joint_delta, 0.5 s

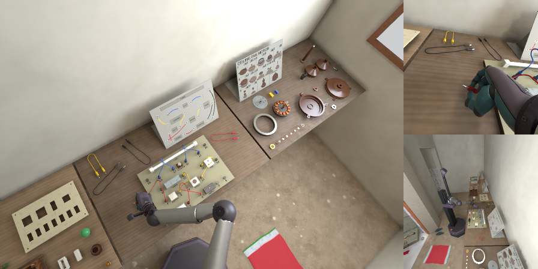R joints 30 83 59 106 34 -41 -56, 562 202 27, 3 41 -91, 100 -8 0, 0, tips 17 35 106, 19 56 108, 7 44 64, -10 43 57, -21 41 52. Torso joints 734. Base. Camera 355 14 1323, 35 -20 -91, -31 -95 9

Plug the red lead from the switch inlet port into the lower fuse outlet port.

R496492500501510498498501t501505498i501495497m500501498r499501498l500501499 B500500500
